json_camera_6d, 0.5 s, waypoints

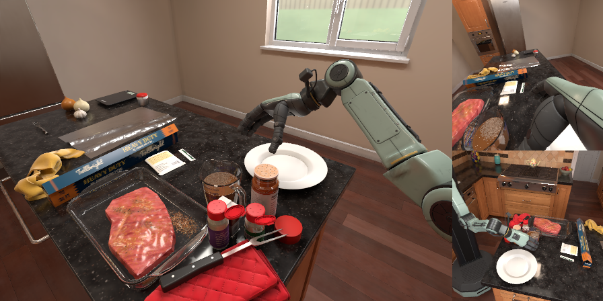R 84 -34 669, -54 84 9, -46 -39 80, 115, tips 19 -21 143, 27 133 145, 5 134 145, -16 134 141. Camera 485, -3 -85 -53
{"arm": {"position": [0.084, -0.034, 0.669], "rotation": [-0.705, -0.392, -0.592, -0.458, -0.386, 0.801], "gripper": 0.115, "thumb": [0.019, -0.021, 0.143], "index": [0.027, 0.133, 0.145], "middle": [0.005, 0.134, 0.145], "ring": [-0.016, 0.134, 0.141]}}

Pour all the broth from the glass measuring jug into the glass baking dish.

{"arm": {"position": [0.028, 0.030, 0.683], "rotation": [-0.437, -0.574, -0.692, -0.596, -0.391, 0.701], "gripper": 0.115, "thumb": [0.019, -0.021, 0.143], "index": [0.027, 0.134, 0.144], "middle": [0.005, 0.134, 0.145], "ring": [-0.016, 0.134, 0.141]}}
